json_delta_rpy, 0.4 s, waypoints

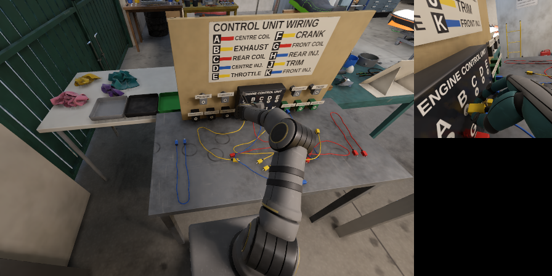R 701 -205 137, 82 -5 -57, -6 -100 0, 1, tips 13 30 103, 21 50 104, 5 36 59. Base. Head -8 49. Camera 17 147 705, 65 -9 -75, -14 -99 0

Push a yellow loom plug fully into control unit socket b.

{"arm": {"position": {"x": 12.5, "y": 3.2, "z": 1.7}, "rotation": {"roll": 0.0, "pitch": 0.0, "yaw": 0.2}, "grip": 0.00, "thumb": {"thumb_x": 2.5, "thumb_y": 17.9, "thumb_z": -7.4}, "index": {"index_x": -3.8, "index_y": -18.0, "index_z": -8.1}, "middle": {"middle_x": 0.0, "middle_y": 0.0, "middle_z": -3.6}}, "base": {"forward": -0.2, "left": 0.0, "turn_left": 0.0}}
